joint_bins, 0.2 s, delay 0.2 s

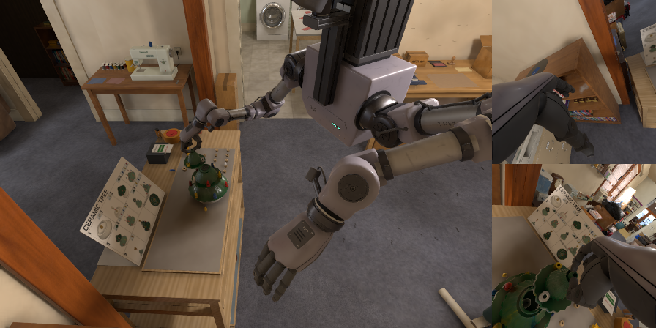R joints -3 36 115 24 -72 22, 468 -421 1151, 0 -1 -100, 99 -11 0, 3, tips 15 33 108, 22 57 110, 5 45 63, -12 43 56, -28 39 51. L joints -5 128 127 86 -36 54, 488 386 1466, 0 0 -100, -100 0 0, 96, tips 15 12 123, 26 -105 124, 5 -106 125, -16 -106 122, -40 -102 103. Torso joints 802. Base. Camera 665 607 1996, -31 -67 -68, -89 45 -4

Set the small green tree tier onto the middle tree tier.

121 122 133 121 130 127 1 128 128 128 128 128 128 128 128 128 128 128 128 128 128 128 128 128 128 128 128 128 255 128 128 128 128 128 128 128 128 128 128 128 128 128 128 128 128 128 128 128
